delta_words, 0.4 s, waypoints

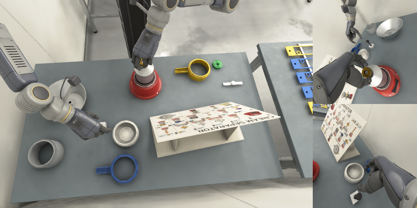R -189 619 136, 19 96 20, 72 1 -69, 34, tips 15 13 125, 15 81 126, 6 43 74, -10 40 66, -22 39 60. L -41 571 382, -1 100 -1, 54 1 84, 38, tips 15 -20 125, 24 -73 126, 6 -73 125, -10 -40 66, -21 -39 59. Base. Camera 791, 2 94 33, 100 -2 0

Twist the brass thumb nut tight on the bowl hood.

R right 1 near 1 close 1t500500500i500500500m500500500r500500500l500500500 L right 1 down 2 tipaway 0t500500500i500500500m500500500r500500500l500500499 B500500500
